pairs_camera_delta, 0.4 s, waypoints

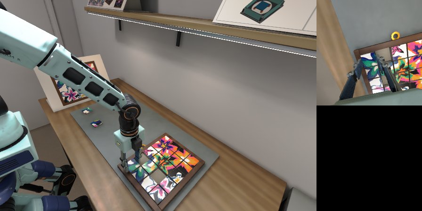R -110 239 623, -5 83 55, 71 -36 60, 48. Base. Camera 598, 6 -83 -56

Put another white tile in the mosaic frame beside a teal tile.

position x=+0 y=+1 z=+0 rotation rx=+0.0 ry=+0.5 rz=+0.2 grip=+11 | base forward=+0 left=+0 turn_left=+0.0
